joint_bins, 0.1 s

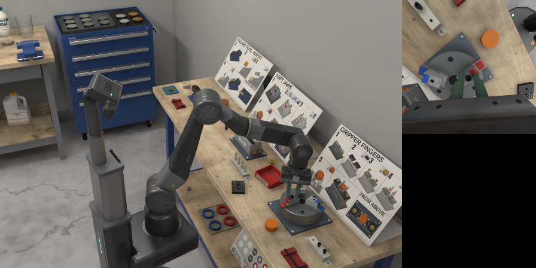R joints 30 31 74 0 76 -78, 472 -316 1016, 0 0 -100, -74 67 1, 21. Torso joints 405. Base. Camera -544 -1204 2168, 46 69 -56, 84 -54 1

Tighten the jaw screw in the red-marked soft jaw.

128 128 128 128 128 82 48 128 128 128 128
